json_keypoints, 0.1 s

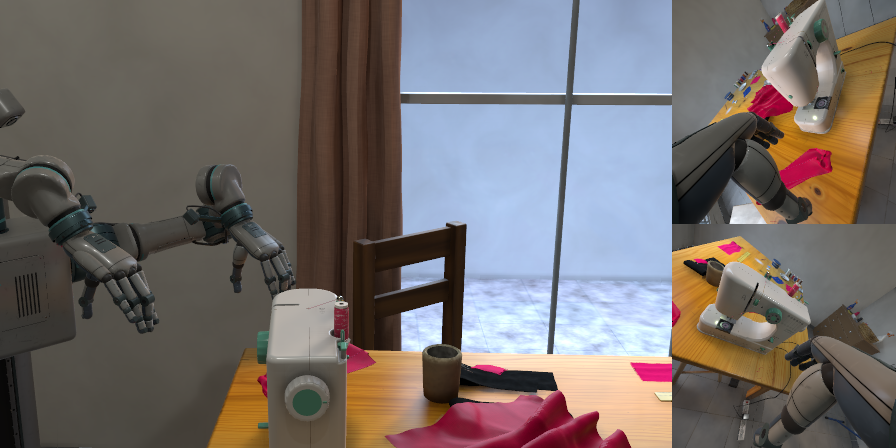R 599 -1 1029, 0 0 -100, 88 48 0, 93, tips 15 -10 122, 21 103 119, 4 105 123, -13 105 119, -28 101 98. L 473 343 951, 2 0 -100, -98 -21 -2, 89, tips 15 5 122, 21 -99 120, 4 -100 123, -13 -100 120, -28 -98 100. Camera 1686 -515 1488, -73 63 -26, 66 75 0
{"right": {"points": [598.7, -0.6, 1148.9, 549.0, -27.6, 1028.9, 648.3, 26.5, 1028.9], "thumb": [14.8, -9.7, 122.0], "index": [21.3, 103.4, 119.1], "middle": [3.9, 105.1, 122.9], "ring": [-12.6, 105.4, 119.5], "little": [-28.4, 101.5, 98.4]}, "left": {"points": [470.8, 343.2, 1070.6, 419.3, 332.0, 949.7, 526.1, 354.7, 951.5], "thumb": [14.9, 4.7, 122.3], "index": [20.8, -99.2, 120.4], "middle": [3.9, -99.7, 123.3], "ring": [-12.8, -100.4, 119.8], "little": [-28.1, -98.3, 100.2]}}

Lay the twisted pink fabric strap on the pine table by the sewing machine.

{"right": {"points": [598.6, -0.2, 1149.0, 549.0, -27.4, 1029.0, 648.3, 26.8, 1029.0]}, "left": {"points": [453.7, 346.4, 1095.8, 399.2, 332.6, 975.6, 509.0, 359.6, 976.0], "thumb": [14.9, 9.1, 122.3], "index": [20.8, -102.3, 119.6], "middle": [3.9, -104.0, 123.3], "ring": [-12.8, -104.2, 119.8], "little": [-28.0, -100.0, 99.2]}}
